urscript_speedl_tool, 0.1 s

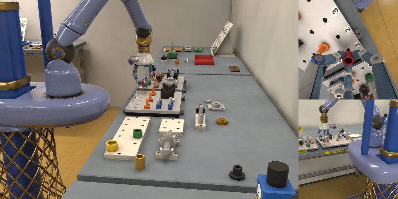R -27 387 1506, 0 100 -1, -30 1 95, 20, tips 0 -18 146, 16 9 146, -16 9 146. Base. Camera 446, 0 30 95, 100 1 0

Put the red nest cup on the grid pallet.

speedl(in_tool([0.005, -0.003, 0.015, 0.00, 0.00, 0.00]), a=5)
rq_move(246)
set_thumb([0.000, 0.000, 0.000])
set_index([0.000, 0.000, 0.000])
set_middle([0.000, 0.000, 0.000])
set_base([0.000, 0.000, 0.00])
